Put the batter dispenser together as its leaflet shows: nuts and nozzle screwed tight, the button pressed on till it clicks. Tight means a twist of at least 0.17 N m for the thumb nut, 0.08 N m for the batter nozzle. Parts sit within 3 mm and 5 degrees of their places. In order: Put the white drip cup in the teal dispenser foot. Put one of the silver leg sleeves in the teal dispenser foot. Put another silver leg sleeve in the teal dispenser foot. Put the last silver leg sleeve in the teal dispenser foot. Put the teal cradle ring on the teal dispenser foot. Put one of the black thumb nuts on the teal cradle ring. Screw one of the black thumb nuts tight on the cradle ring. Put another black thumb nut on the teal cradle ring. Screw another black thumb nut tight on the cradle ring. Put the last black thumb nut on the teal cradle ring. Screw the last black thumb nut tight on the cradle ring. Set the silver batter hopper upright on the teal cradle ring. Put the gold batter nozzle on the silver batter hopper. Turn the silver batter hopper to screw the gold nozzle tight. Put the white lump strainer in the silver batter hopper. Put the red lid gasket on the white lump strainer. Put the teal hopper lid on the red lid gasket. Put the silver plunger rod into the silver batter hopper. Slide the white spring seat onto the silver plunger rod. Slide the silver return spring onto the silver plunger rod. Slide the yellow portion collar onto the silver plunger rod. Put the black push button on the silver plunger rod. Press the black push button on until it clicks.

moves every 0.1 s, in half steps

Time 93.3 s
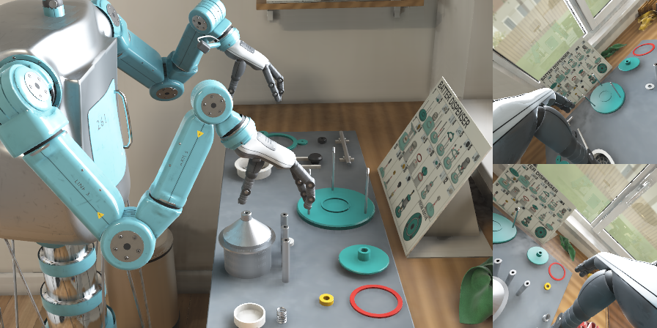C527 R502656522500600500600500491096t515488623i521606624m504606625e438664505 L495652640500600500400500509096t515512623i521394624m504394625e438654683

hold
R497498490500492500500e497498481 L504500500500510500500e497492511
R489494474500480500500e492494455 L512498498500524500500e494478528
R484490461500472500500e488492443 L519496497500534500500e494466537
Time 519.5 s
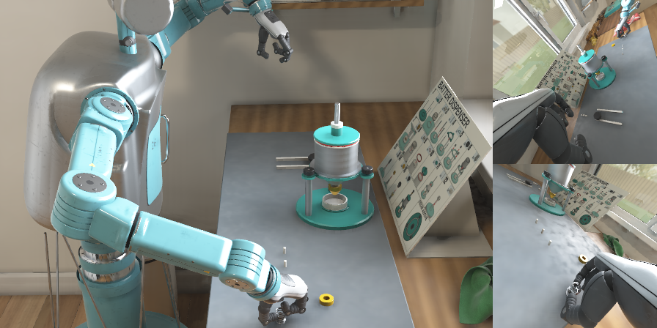C527 R504714508492598515589500546008t517528606i519560607m507544570e422642496 L511650700500600500427500568025t517481607i516426608m506456574e447631764

R500492500t500502500i500498500m500500497
R500484500i500497500m500500497
R500472500
R500464500t500502499i500496499m500500498
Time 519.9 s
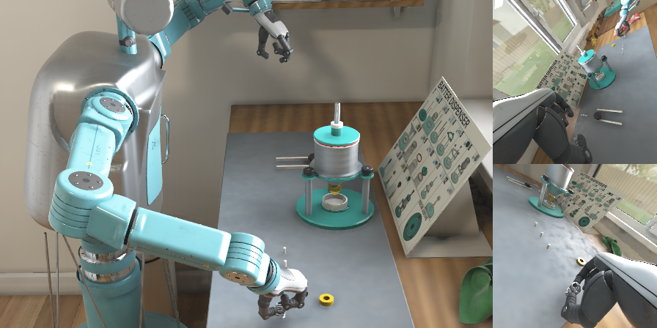C527 R504710508492598515589500546007t517529607i518559608m507544567e421641496 L511650700500600500427500568025t517481607i516426608m506456574e447631764

R502462499
R500466500
R500478500
hold
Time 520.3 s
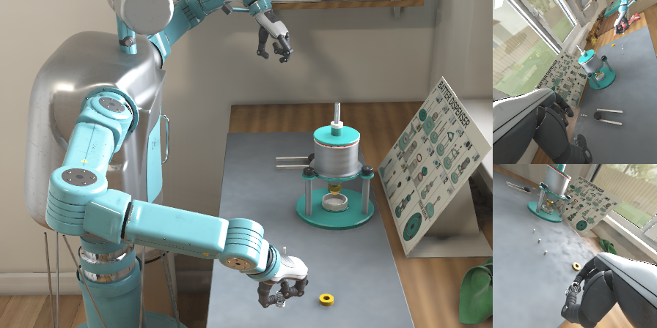C527 R504704508492598515589500546007t518530606i518559608m507544566e420640496 L510650700500600500427500568025t517481607i516426608m506456574e447631764

hold
hold
R507476512
R511448526
R514426536
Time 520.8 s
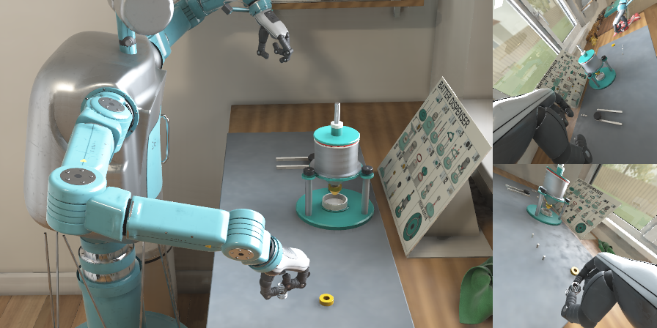C527 R506699511492598515589500546007t518530606i518559608m507544566e419639496 L511650700500600500427500568025t517481607i516426608m506456574e447631764

R514416540
R514406544
R513402545
R513402547
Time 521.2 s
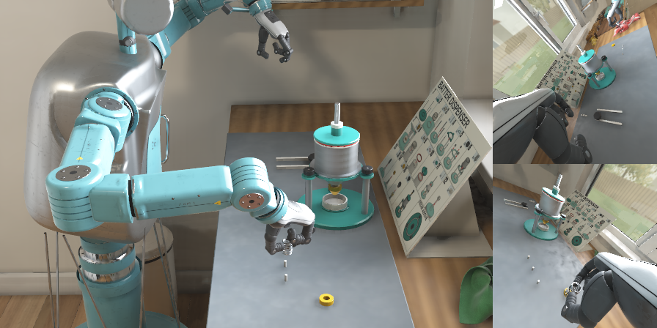C527 R508679520492599515589500546007t518530606i518559608m507544566e421638496 L511650700500600500427500568025t517481607i516426608m506456574e447631764

R515404546
R516406548
R516406548e550492505
R518404547e554482508
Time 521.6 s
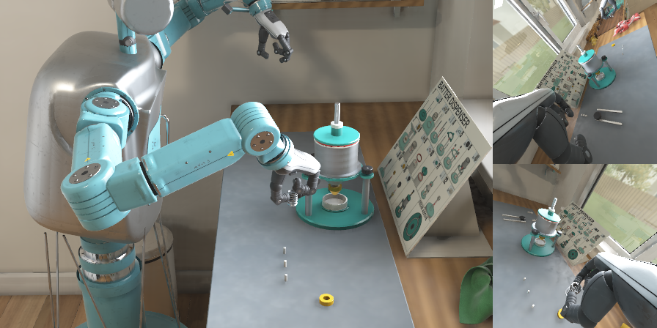C527 R512659530492598515589500546007t518530606i518559608m507544566e430637497 L511650700500600500427500568025t517481607i516426608m506456574e447631764

R521404548e564478514
R526418559
R532434574
R535460588
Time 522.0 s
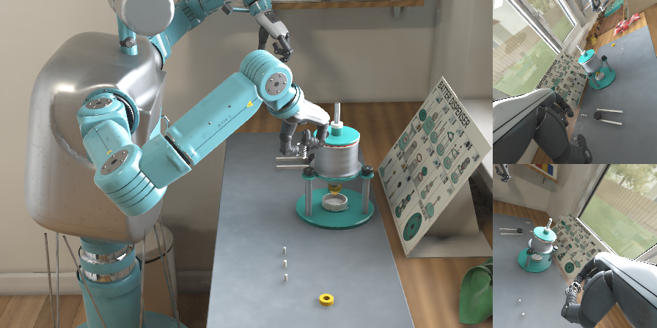C527 R517642542492598515589500546007t518530606i518559608m507544566e444633501 L511650700500600500427500568025t517481607i516426608m506456574e447631764

R536484599
R538498602
R538498602
R538498602501500497500
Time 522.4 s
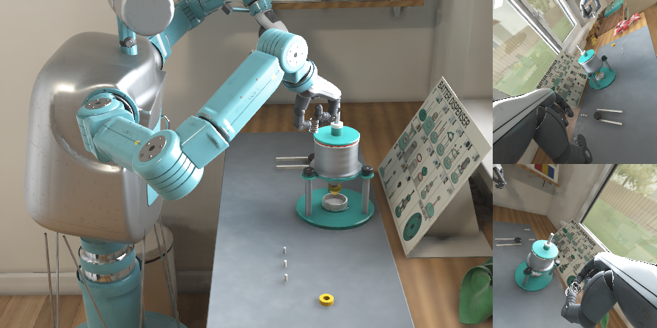C527 R525639564491598515589501546007t518530606i518559608m507544566e459630509 L511650700500600501427500568025t517481607i516426608m506456574e447631764

R538500602
R538500602e560482554
R538500602e558482560
R537500600e557482565
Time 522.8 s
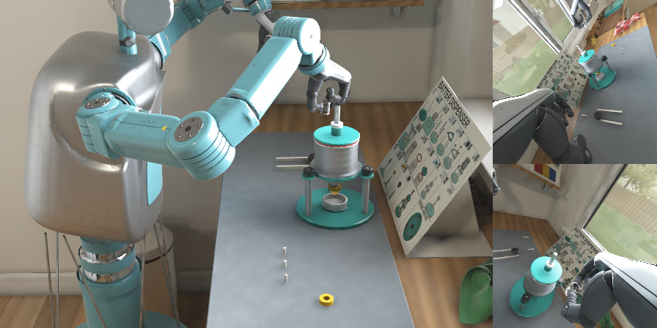C527 R533639585492599515589500546007t518530606i518559608m507544566e472627521 L511650700500600501427500568025t517481607i516426608m506456574e447631764

R536502599e550484566
R535500597
R530502591
R520516564
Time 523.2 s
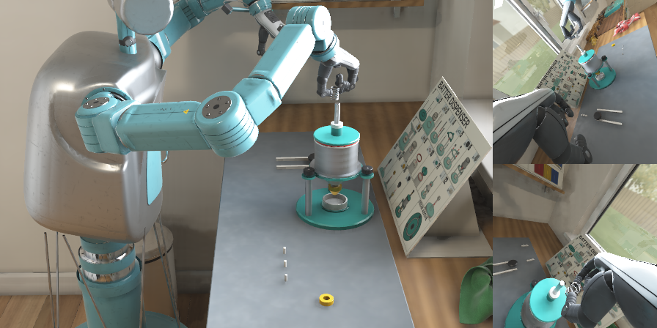C527 R540639606492599515589500546007t518530606i518559608m507544566e482624535 L510650701500600501427500568025t517481607i516426608m506456574e447631764

R513526534
R507520512
hold
hold
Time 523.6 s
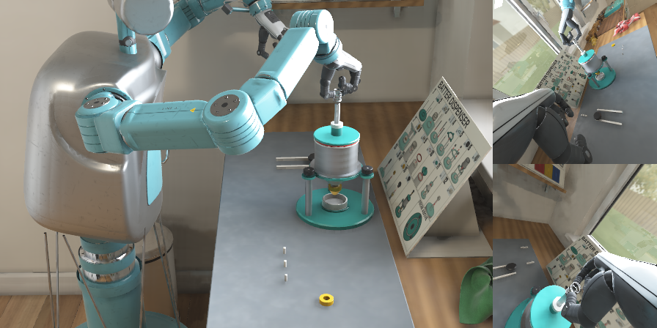C527 R542643610493599515589500546007t518530606i518559608m507544566e484625538 L511650700500600500427500568025t517481607i516426608m506456574e447631764

hold
hold
hold
R502508499
R504518498
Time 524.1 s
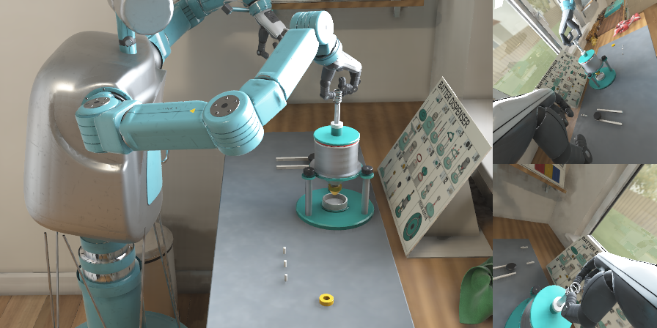C527 R542644610493599516589499546007t518530606i518559608m507544566e484626538 L510650701500600500427500568025t517481607i516426608m506456574e447631764

R503528496498500501500
R501534497
R500540500
R500544500
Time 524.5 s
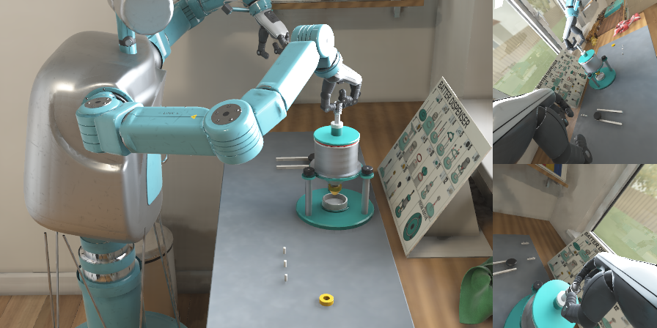C527 R543652610492599515589500546007t518530606i518559608m507544566e484629537 L510650700500600500427500568025t517481607i516426608m506456574e447631764

R500538500
R500528500
R500514500
hold
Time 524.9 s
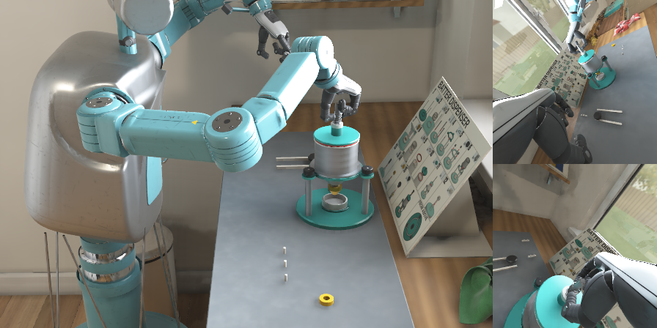C527 R543656610492599515589500546007t518530606i518559608m507544566e484633536 L510650700500600500427500568025t517481607i516426608m506456574e447631764

hold
hold
hold
R499502498
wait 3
Rt500501500i501498499
